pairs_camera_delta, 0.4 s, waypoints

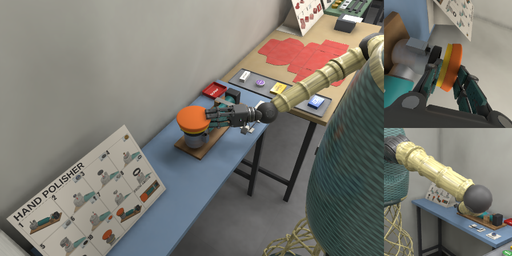R 72 -38 1136, -99 10 -4, -4 -71 -70, 35. Base. Camera 929, -4 -71 -71

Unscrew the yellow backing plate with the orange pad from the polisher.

position x=-2 y=-13 z=+8 rotation rx=-0.5 ry=-7.6 rz=-7.3 grip=-35 | base forward=+0 left=+0 turn_left=+0.0
